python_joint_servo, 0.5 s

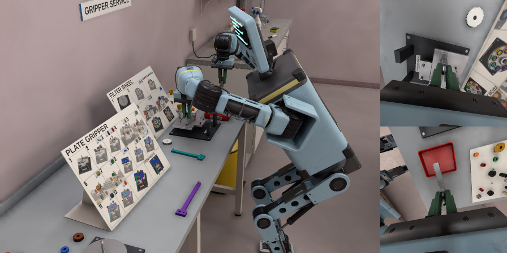R joints 149 63 -76 130 122 -109 -2, 349 -272 173, 0 -1 -100, 97 -25 0, 11. L joints 147 12 -99 88 -68 86 -30, 506 1 93, -1 -3 -100, 97 -24 -1, 11. Torso joints 274. Base. Camera 321 1596 828, 10 -89 -44, -99 -10 -1
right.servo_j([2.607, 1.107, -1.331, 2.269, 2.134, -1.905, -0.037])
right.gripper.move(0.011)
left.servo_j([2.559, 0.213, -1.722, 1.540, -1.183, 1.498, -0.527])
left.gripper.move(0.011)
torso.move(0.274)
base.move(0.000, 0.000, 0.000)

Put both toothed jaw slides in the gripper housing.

right.servo_j([2.608, 1.107, -1.330, 2.268, 2.136, -1.905, -0.037])
right.gripper.move(0.000)
left.servo_j([2.555, 0.218, -1.723, 1.558, -1.187, 1.490, -0.515])
left.gripper.move(0.000)
